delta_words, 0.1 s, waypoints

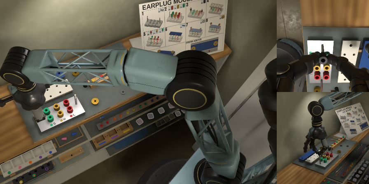R -244 981 472, -2 100 2, -49 -3 87, 12, tips 0 -18 175, 30 94 176, 0 17 177, -30 95 176. Camera 1108, 11 86 50, 99 -12 0

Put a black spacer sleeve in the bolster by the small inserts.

R down 5 away 1 close 12t500511496i500500500m500484493r500500500
